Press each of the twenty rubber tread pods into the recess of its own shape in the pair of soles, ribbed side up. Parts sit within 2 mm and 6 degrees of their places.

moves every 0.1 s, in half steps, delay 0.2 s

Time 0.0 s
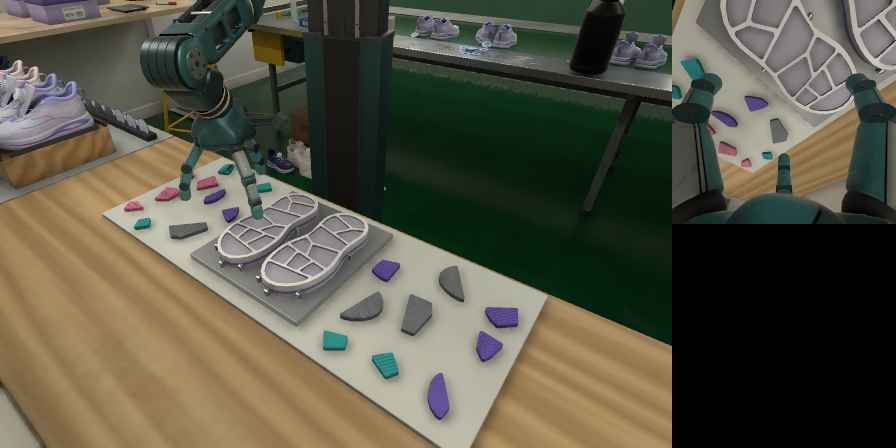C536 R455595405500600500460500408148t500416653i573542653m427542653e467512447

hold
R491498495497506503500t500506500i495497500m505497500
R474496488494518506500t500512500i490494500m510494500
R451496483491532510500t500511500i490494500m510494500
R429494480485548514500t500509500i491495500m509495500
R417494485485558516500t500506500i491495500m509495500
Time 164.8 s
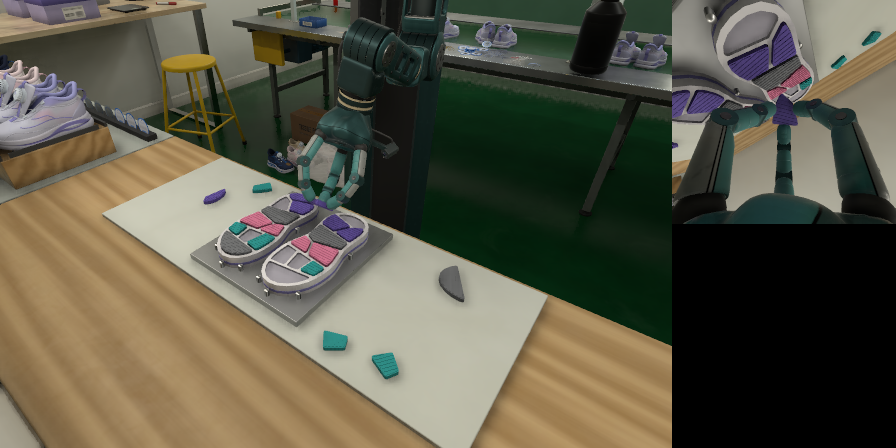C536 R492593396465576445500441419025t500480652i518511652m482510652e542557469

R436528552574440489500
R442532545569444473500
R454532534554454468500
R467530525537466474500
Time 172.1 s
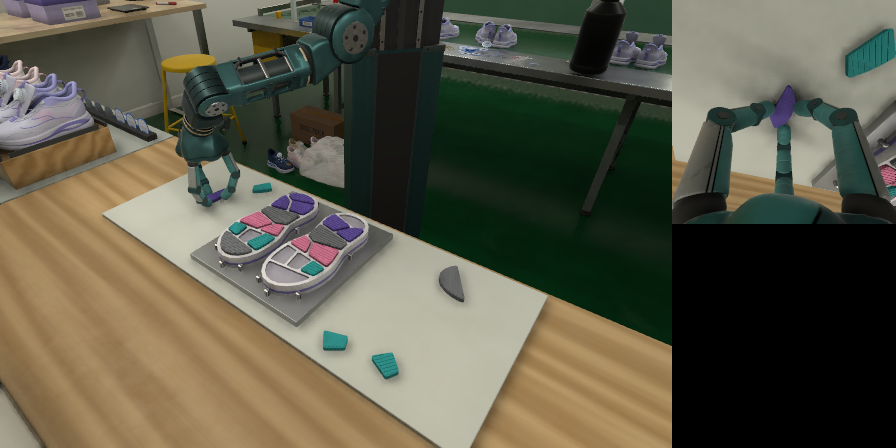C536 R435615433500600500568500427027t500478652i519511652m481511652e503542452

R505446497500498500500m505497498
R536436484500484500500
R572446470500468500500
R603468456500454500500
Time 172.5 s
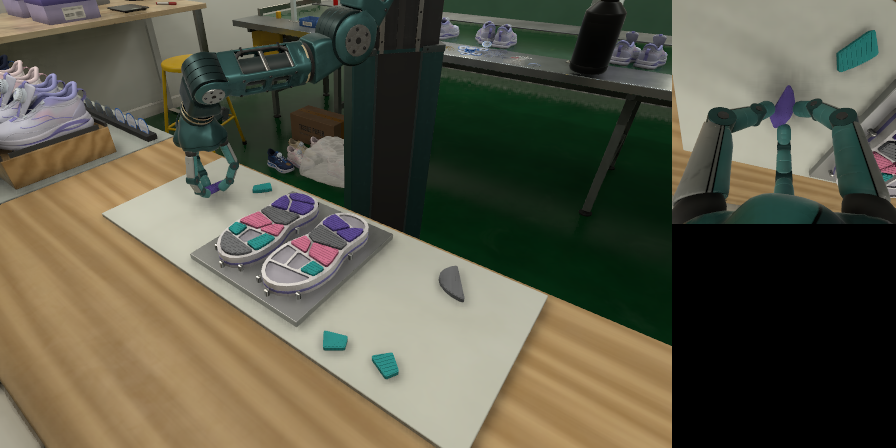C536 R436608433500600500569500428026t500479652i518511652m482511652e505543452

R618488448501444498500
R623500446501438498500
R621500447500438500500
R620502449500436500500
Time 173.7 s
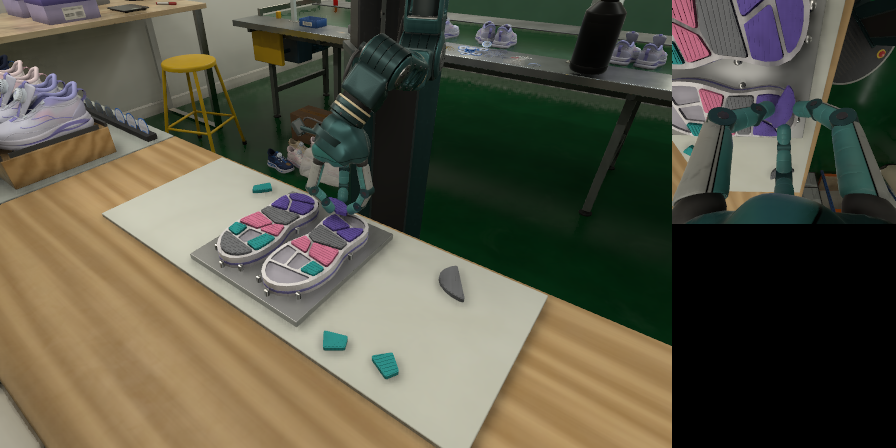C536 R504602403499600501590500544026t500479652i518511652m482511652e543557470

R512504495i496496498m505496497
Ri496496498m505495497
Ri496496498m505495498
Rt500505499i497496499m504496499
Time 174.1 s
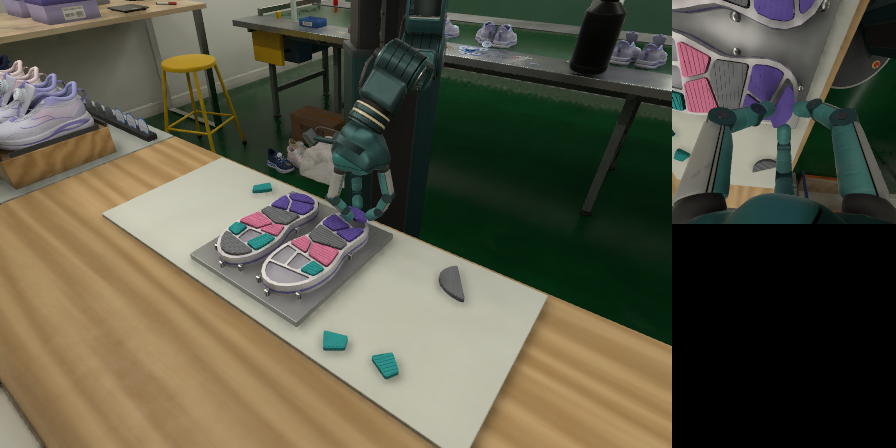C536 R509603400500600500584500555026t500479652i518511652m482510652e544557472

R496504501t500504499i498497499m503497499
R493508502500498500500i498497500m502497499
R495508503t500503499i499498500m502497499
R498504501i499498499m501497499
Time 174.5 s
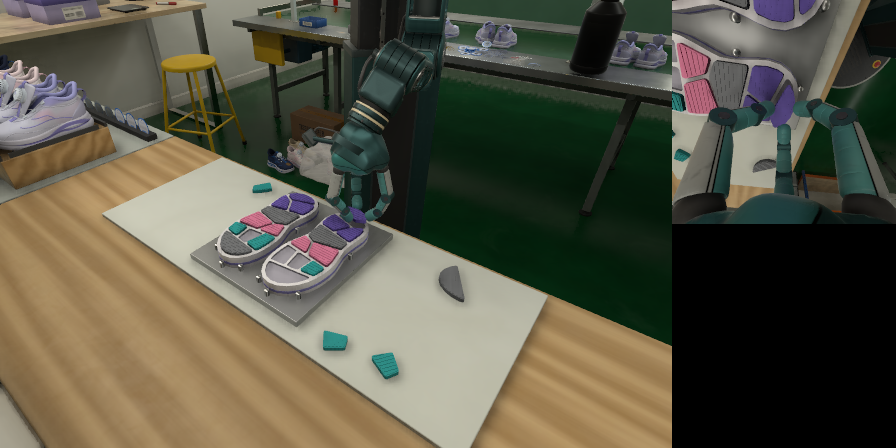C536 R509604400500600500584500555026t500478652i519511652m482511652e544557472

Ri499498499m501498499
Ri499498499m501498499
Ri499498499m501498499
Ri499498499m501498499
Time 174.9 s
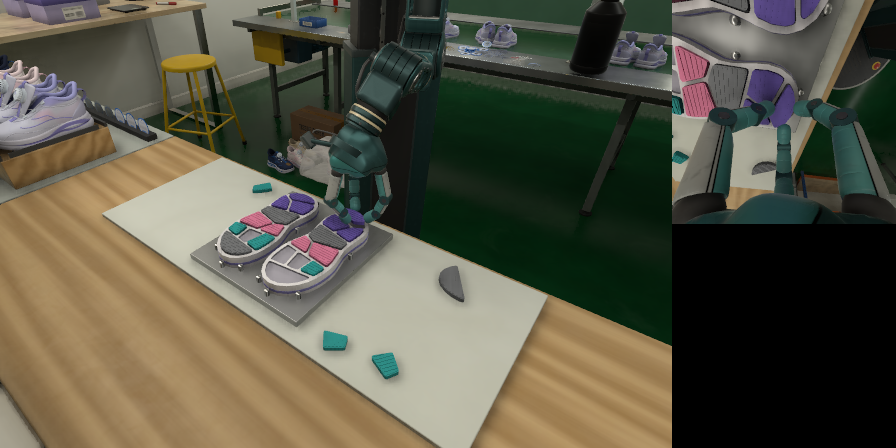C536 R508605401500600500583500556027t500478653i519511652m481511652e544557472

Ri500498499m501498499
Ri500498500m501498499
R500502500500498500500t500502499i500499500m501498500
Rt500501500m500499500
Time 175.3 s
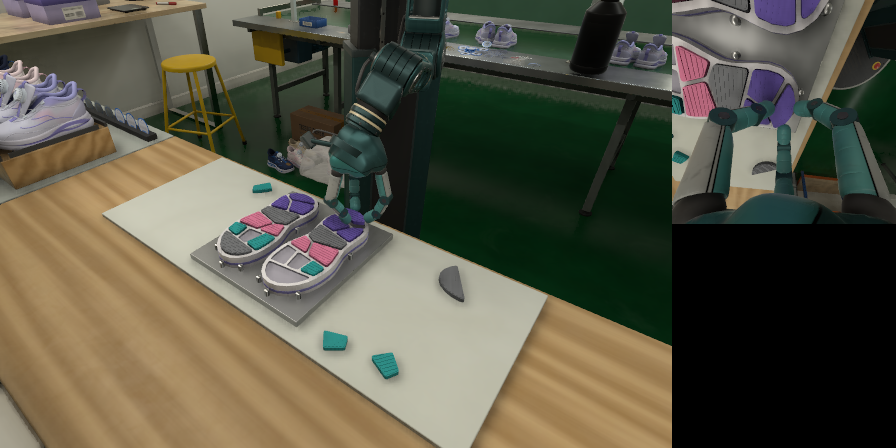C536 R508605401500600500583500556027t500478653i519511652m481511652e544557472

Rt500499500i500500499m499500500
Rt500499500i501501500m499501500
Rt500498500i502501500m498501500
Rt500497500i503502500m497501500
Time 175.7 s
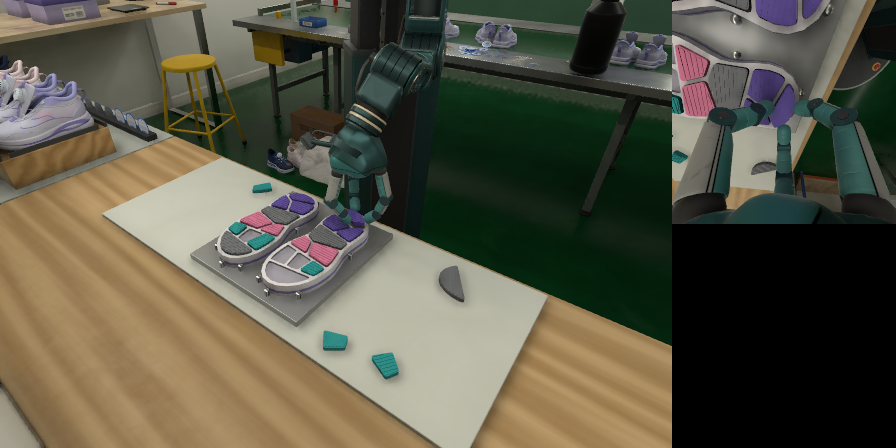C536 R508605401500600500583500556029t500477653i520511652m480511652e544557472

Rt500497500
Rt500497500i501501500
hold
R492498500
R483496501
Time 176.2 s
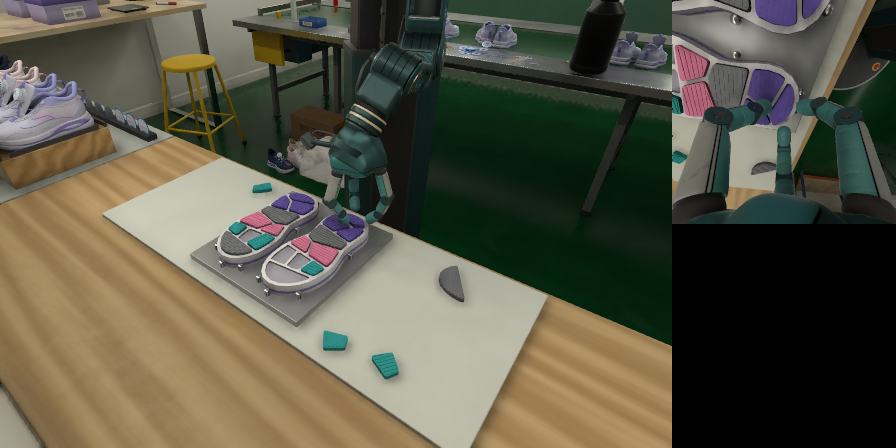C536 R508605401500600500583500556035t500474653i522513652m478513652e544557472

R485492500
R491488501501500502500m499500500
R480490511505500512500
R467496519510500522500
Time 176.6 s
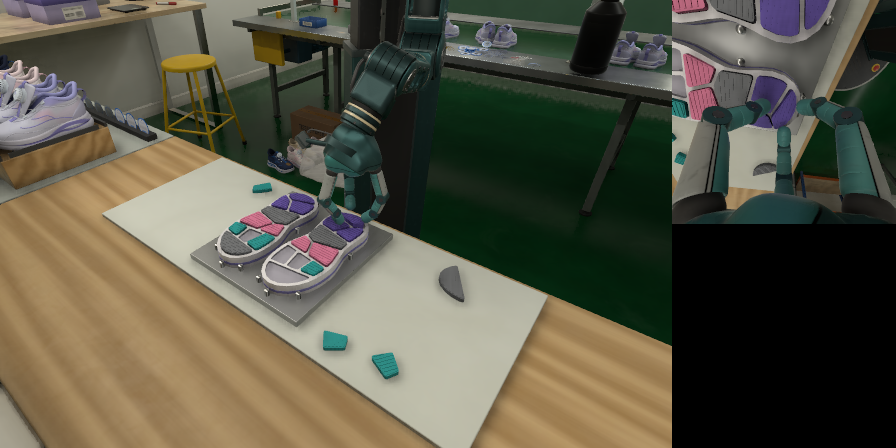C536 R506604401500600500583500556036t500473653i522513652m478513652e544557472

R474508517507500517500
R486516506
R491516501i501500500m510494497
Rm511494497
